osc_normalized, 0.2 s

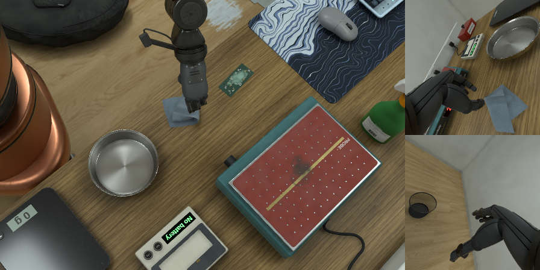R 536 16 993, 0 0 -100, 100 0 0, 81, tips 13 -10 103, 18 89 104, 3 90 105, -11 90 102. L 126 644 836, 0 0 -100, -96 -28 0, 12, tips 12 -22 104, 12 -56 105, 6 -37 62, -8 -34 55. Camera 558 632 1775, -35 4 -93, -4 100 6

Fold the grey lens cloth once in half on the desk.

[0.000, 0.000, 0.000, 0.000, 0.000, 0.000, -1.00, 0.000, 0.000, 0.000, 0.000, 0.000, 0.000, 0.000, 0.000, 0.000, 0.000, 0.000, 0.000, -0.035, -0.018, 0.009, 0.004, -0.002, 0.215, 0.69, 0.000, 0.000, 0.000, 0.000, 0.000, 0.000, 0.000, 0.000, 0.000, 0.000, 0.000, 0.000]
